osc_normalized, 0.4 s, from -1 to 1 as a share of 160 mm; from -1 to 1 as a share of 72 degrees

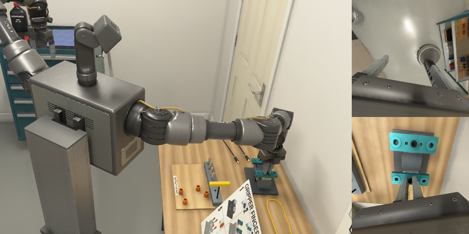R 524 -577 113, 0 0 -100, 73 -68 0, 12. L 345 530 445, 0 0 -100, 0 -100 0, 110. Base. Camera -740 -729 1201, 74 37 -57, 48 -87 6

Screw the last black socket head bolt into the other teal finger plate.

[0.000, 0.000, 0.000, -0.001, 0.001, -0.669, 0.99, 0.000, 0.000, 0.000, 0.000, 0.000, 0.000, -1.00, 0.000, 0.000, 0.000]
